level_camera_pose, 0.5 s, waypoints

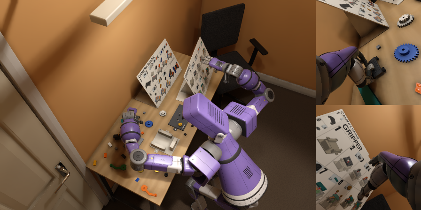R 325 1256 1209, -19 77 61, -79 -49 37, 96, tips 15 -12 123, 21 106 124, 4 106 125, -13 107 122. L -201 1473 930, -17 98 4, -14 1 -99, 5, tips 18 -32 107, 19 -59 107, 6 -45 63, -10 -43 56. Base. Camera 1495, -1 82 58, 100 2 0
R581814552481577561421451537096t500500500i500500500m500500500r500500500 L450868483483598504486501401005t500500500i500500500m500500500r500500500 B500500500

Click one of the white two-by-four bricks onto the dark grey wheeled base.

L453869483483599502488500401000t500497499i501506497r500500499
